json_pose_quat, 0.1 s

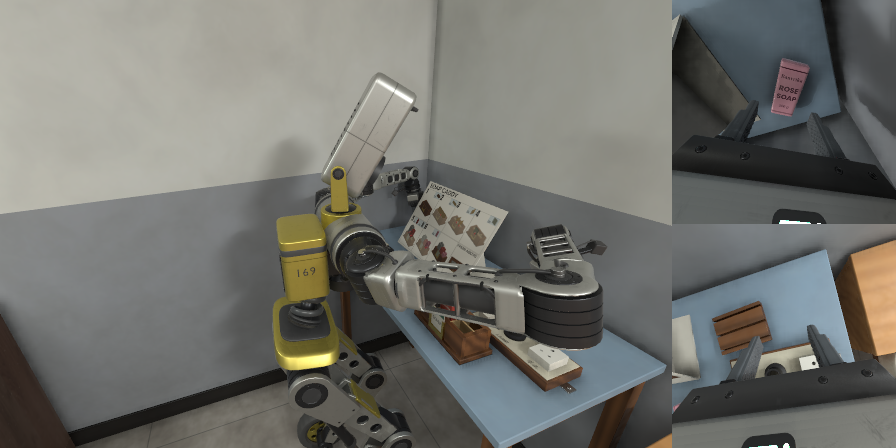R 522 -237 151, 49 8 -87, 9 -99 -4, 62. L 529 557 78, 17 -10 -98, 51 86 0, 68. Base. Camera -116 -724 628, 18 91 -38, 98 -21 -5
{"right": {"position": [0.522, -0.237, 0.151], "rotation": [0.033, -0.965, -0.039, -0.257], "gripper": 0.062}, "left": {"position": [0.529, 0.557, 0.078], "rotation": [0.094, 0.262, 0.960, -0.027], "gripper": 0.068}, "base": [0.000, 0.000, 0.000]}

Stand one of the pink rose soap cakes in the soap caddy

{"left": {"position": [0.531, 0.557, 0.074], "rotation": [0.093, 0.263, 0.960, -0.025]}}
